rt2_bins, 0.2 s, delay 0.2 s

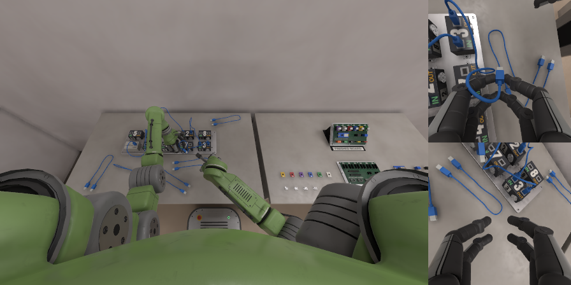R 381 24 120, 47 12 -88, 72 -62 31, 27, tips 18 -21 147, 18 22 147, -18 22 147, -18 -21 147. L 471 195 102, -23 -30 -92, -97 19 18, 8, tips 18 12 145, 18 -12 145, -18 -5 147, -18 4 147. Base. Head 0 60. Camera 99 0 844, 49 0 -87, 0 -100 0

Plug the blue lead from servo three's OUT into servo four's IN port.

0 128 128 128 128 128 128 200 128 128 128 128 128 128 128 128 128 128 128 128 138 142 130 134 103 92 255 128 128 128 128 128 128 128 128 128 128 128 128 128 128 128 128 128
